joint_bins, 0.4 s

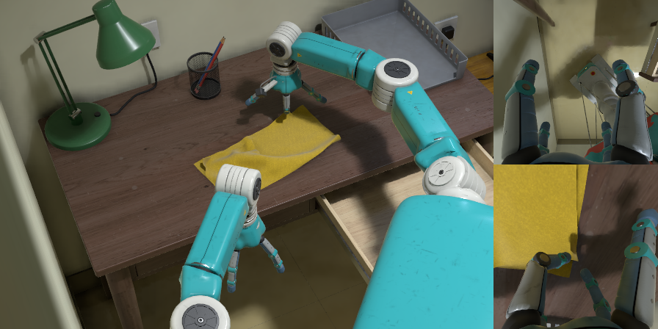R joints 67 74 -53 52 -96 90 -119, 532 -616 799, 2 -6 -100, 36 -93 7, 24, tips 0 -19 123, 96 0 109, 0 19 123, -93 0 111. L joints 108 19 -68 82 -79 96 -3, 415 -55 904, 0 0 -100, 0 -100 0, 126, tips 0 73 123, 73 0 123, 0 -73 123, -73 0 123. Torso joints 281. Camera -19 838 2197, 29 -63 -72, -93 -37 -6

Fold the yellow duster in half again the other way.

128 124 128 117 131 128 121 49 128 128 128 128 128 128 128 128 128 128 128 128 128 128 128 128 128 128 128 255 128 128 128 128 128 128 128 128 128 128 128 128 128
